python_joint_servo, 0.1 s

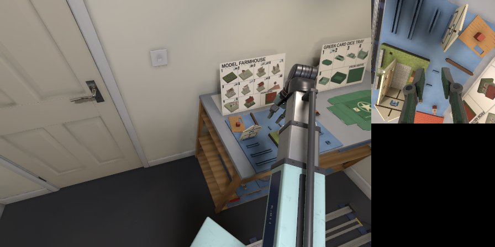R joints -16 104 99 99 0 -103 28, 666 178 1024, 1 0 -100, 21 98 0, 28. Torso joints 605. Base. Camera 17 215 1590, 51 38 -77, 59 -81 0
arm.servo_j([-0.281, 1.811, 0.099, 0.099, 0.001, -1.805, 0.497])
arm.gripper.move(0.028)
torso.move(0.605)
base.move(0.000, 0.000, 0.000)

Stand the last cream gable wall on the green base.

arm.servo_j([-0.360, 1.814, 0.092, 0.092, 0.008, -1.809, 0.897])
arm.gripper.move(0.030)
